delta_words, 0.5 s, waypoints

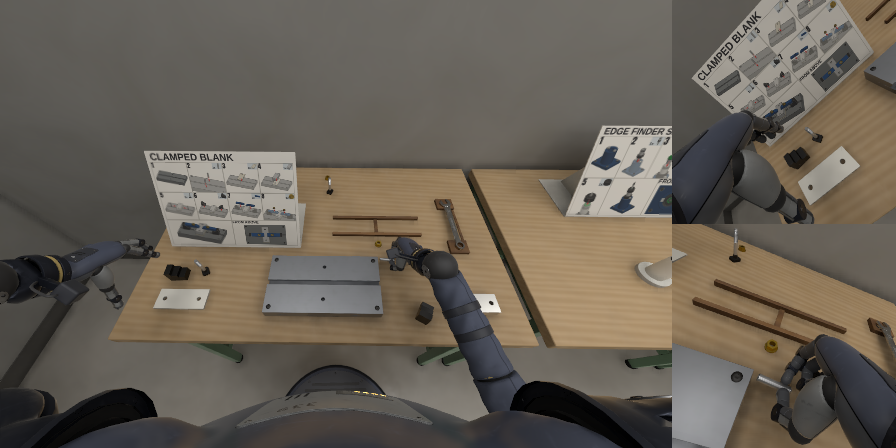R 168 664 351, -30 95 4, 13 0 99, 0, tips 18 35 106, 19 55 108, 6 44 67, -10 42 59, -22 41 54. L -434 490 220, 0 100 0, -16 0 -99, 96, tips 15 12 123, 21 -106 124, 4 -106 125, -13 -107 122, -28 -104 102. Base. Camera 683, 0 80 59, 100 0 0

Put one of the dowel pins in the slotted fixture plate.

R left 27 up 32 near 15 tipaway 3 ccw 12 tipright 13t500502499i500497498m500500501r500500500l500500500 L right 0t500500500 B500500500
